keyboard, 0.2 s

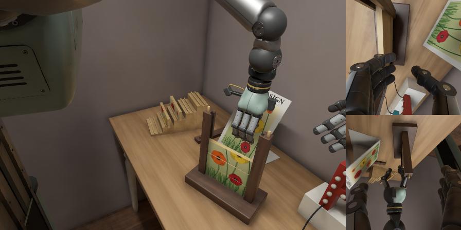R 352 269 413, -50 79 36, -58 0 -82, 126, tips 0 -75 145, 23 74 147, 0 74 147, -23 74 147. L 230 405 554, 0 100 0, 68 0 73, 28, tips 0 24 145, 23 -22 147, 0 -22 147, -23 -22 147. Base. Camera 1399, 0 53 85, 100 0 0

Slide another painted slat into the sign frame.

L> d9 r6 w35
